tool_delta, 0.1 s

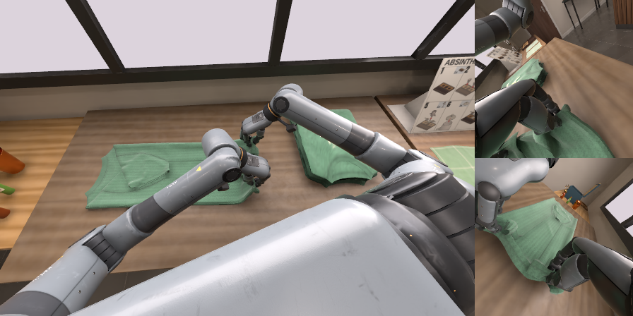R 55 539 409, 0 100 0, -100 0 -8, 2, tips 17 36 124, 24 54 125, 6 55 125, -13 49 122. L 60 535 238, 0 100 0, -100 0 -8, 2, tips 16 -34 124, 24 -53 126, 6 -53 125, -13 -49 122. Base. Head -22 58. Camera 614, 0 85 53, 100 0 0

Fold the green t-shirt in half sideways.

R495519471500500500498t503529487i499484493m500490495r500499499 L496519472500500500498t504470488i498519492m500509495r500500500 B500500500
